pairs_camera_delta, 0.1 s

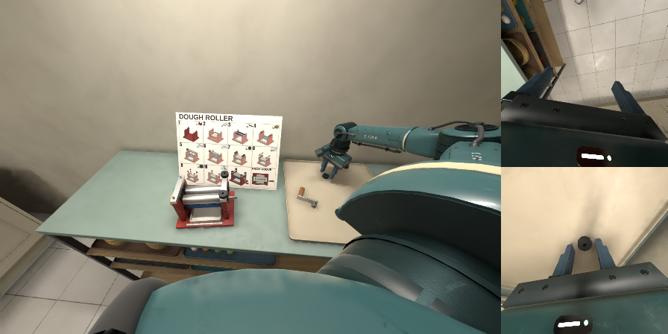R 339 26 738, 0 73 69, -50 -60 63, 39. L -486 285 146, 0 73 69, -48 60 -64, 110. Base. Head -31 43. Camera 561, 0 -73 -69

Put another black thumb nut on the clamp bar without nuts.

R: position x=+1 y=+9 z=+9 rotation rx=+0.1 ry=+0.0 rz=+0.0 | L: position x=+0 y=+0 z=+0 | base forward=+0 left=+0 turn_left=+0.0
